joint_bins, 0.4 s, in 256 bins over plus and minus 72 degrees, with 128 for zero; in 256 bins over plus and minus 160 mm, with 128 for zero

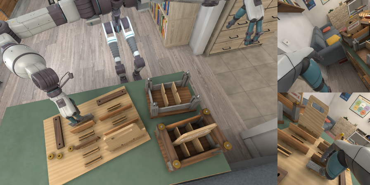R joints 138 81 -106 114 70 -53 35, 709 -434 839, 0 1 -100, 100 10 0, 20, tips 22 38 153, 34 78 155, 9 78 154. L joints 83 72 -13 110 72 -94 24, 679 499 1046, 0 1 -100, -100 -1 0, 119, tips 21 14 152, 30 -130 154, 6 -130 154. Torso joints 277. Camera 1088 -155 1523, -49 11 -86, 34 94 -7

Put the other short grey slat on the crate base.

123 127 127 127 123 131 132 38 128 130 128 128 126 128 128 127 128 128 128 128 128 128 128 128 255 128 128 128 128 128 128 128 128 128 128
